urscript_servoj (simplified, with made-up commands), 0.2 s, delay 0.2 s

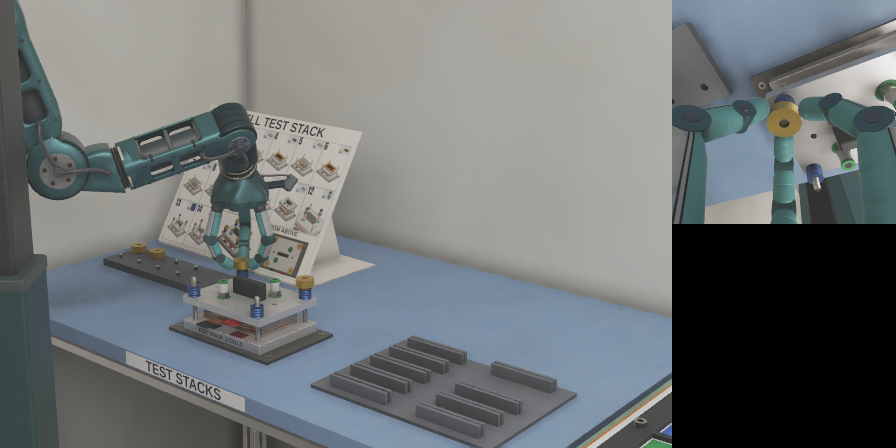R joints 74 10 96 38 -91 114, 251 -345 90, 0 -1 -100, -100 3 0, 28, tips 0 -23 151, 20 11 150, -19 11 151. Torso joints 833. Base. Camera -1459 -526 641, 96 1 -27, 2 -100 0
servoj([1.2839, 0.1791, 1.6754, 0.6550, -1.5885, 1.9878])
rq_move(206)
set_thumb([0.000, -0.023, 0.151])
set_index([0.020, 0.011, 0.150])
set_middle([-0.019, 0.011, 0.151])
set_torso([0.833])
set_base([0.000, 0.000, 0.0000])

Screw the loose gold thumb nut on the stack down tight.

servoj([1.2847, 0.3185, 1.4729, 0.7162, -1.9535, 1.4605])
rq_move(198)
set_thumb([0.000, -0.026, 0.152])
set_index([0.020, 0.011, 0.152])
set_middle([-0.020, 0.012, 0.152])
